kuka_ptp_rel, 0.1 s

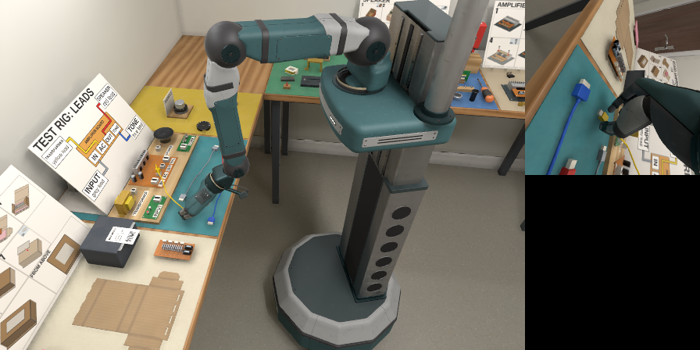R joints -6 77 108 -57 -53, 563 39 822, 45 -43 -78, 69 72 0, 12, tips 15 28 125, 15 66 126, 6 44 74. Torso joints 830. Base. Camera 425 836 1711, -9 -72 -69, -99 14 -2

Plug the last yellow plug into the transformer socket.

PTP_REL {A1 -0.04, A2 0.31, A3 -0.19, A4 -0.12, A5 0.03}
GRIP(11.7)
